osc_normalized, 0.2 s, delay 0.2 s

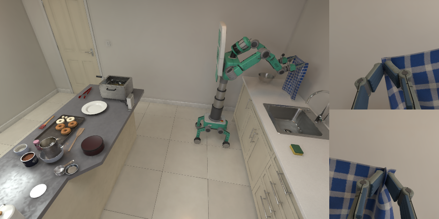R 762 -131 460, 91 0 42, 1 -100 0, 5. L 764 106 460, 91 0 42, 0 -100 0, 4. Base. Camera -382 -2172 1107, -15 80 -58, 98 19 1

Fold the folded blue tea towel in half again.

[0.000, 0.000, 0.000, 0.000, 0.000, 0.000, 1.00, 0.000, 0.000, 0.000, 0.000, 0.000, 0.000, 0.90, 0.000, 0.000, 0.000]
